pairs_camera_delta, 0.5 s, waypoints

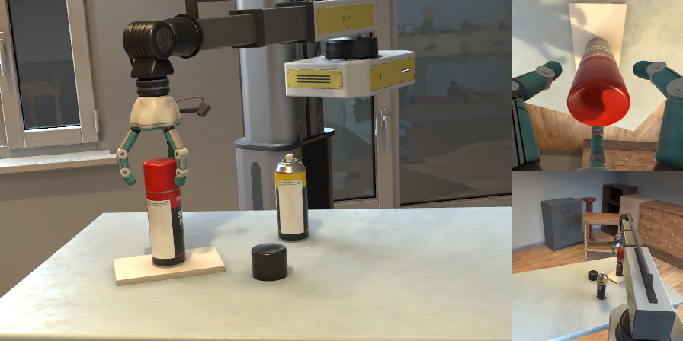R -176 8 1384, 6 97 22, -28 23 -93, 93, tips 0 -55 147, 47 27 147, -47 27 146. Camera 1299, -6 -97 -23

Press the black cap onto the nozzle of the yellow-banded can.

position x=-4 y=-53 z=-11 grip=+1 thumb thumb_x=+0 thumb_y=+0 thumb_z=+0 index index_x=+0 index_y=+0 index_z=+0 middle middle_x=-1 middle_y=+1 middle_z=+0
